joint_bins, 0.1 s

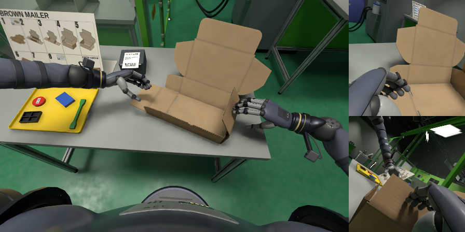R joints -12 58 -4 109 137 -51 -88, 412 -219 903, 25 65 -72, 25 67 70, 82, tips 15 -2 125, 21 95 125, 4 95 126, -13 95 121, -27 96 107. L joints 102 56 -137 100 16 27 126, 500 148 922, -31 -76 -57, -92 38 -1, 54, tips 15 -12 124, 21 -81 125, 4 -81 125, -12 -82 122, -28 -84 110. Torso joints 679. Camera 118 5 1376, 52 3 -85, 6 -100 0

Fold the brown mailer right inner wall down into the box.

128 129 129 130 129 129 130 216 128 128 128 128 128 128 128 128 127 128 128 128 128 128 128 128 116 130 114 120 134 149 140 128 128 128 128 128 128 127 129 128 128 128 128 128 128 128 125
